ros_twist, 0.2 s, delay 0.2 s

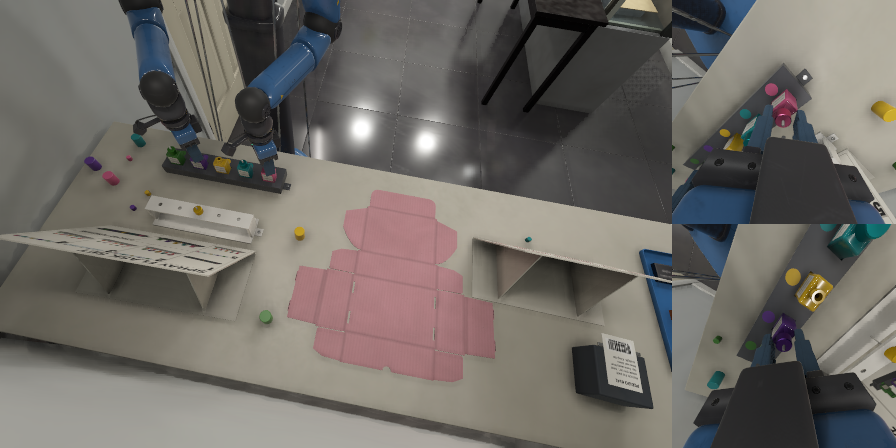R 312 -72 93, -1 0 -100, 72 69 0, 31. L 310 144 93, 0 0 -100, 80 60 0, 31. Base. Camera 813 396 827, -44 -3 -90, -18 98 6

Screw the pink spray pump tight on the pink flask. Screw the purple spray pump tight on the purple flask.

right_twist: {linear: {x: 0.000, y: 0.000, z: 0.000}, angular: {x: 0.00, y: -0.04, z: 0.18}}
right_gripper: {position: 0.012}
left_twist: {linear: {x: 0.001, y: 0.000, z: 0.005}, angular: {x: 0.00, y: 0.00, z: 0.13}}
left_gripper: {position: 0.012}
cmd_vel: {linear: {x: 0.000, y: 0.000}, angular: {z: 0.00}}
